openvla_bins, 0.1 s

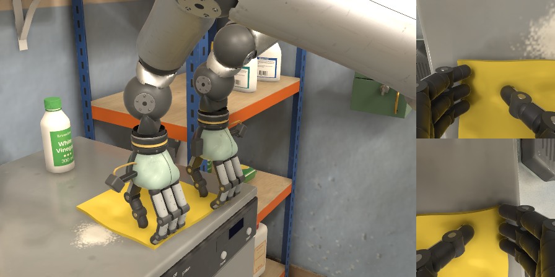R 8 112 901, -1 94 35, 78 23 -59, 27, tips 0 -22 143, 23 23 145, 0 23 146, -23 23 146. L -97 153 789, 0 94 35, -78 -22 58, 34, tips 0 26 145, 23 -25 147, 0 -25 146, -23 -25 146. Camera 1293, 0 -94 -35

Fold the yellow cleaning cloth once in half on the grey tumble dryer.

128 126 127 128 128 128 23 128 133 126 128 125 127 128 125 127 128 125 127 128 126 128 128 128 128 37 128 121 126 128 132 127 128 132 127 128 131 127
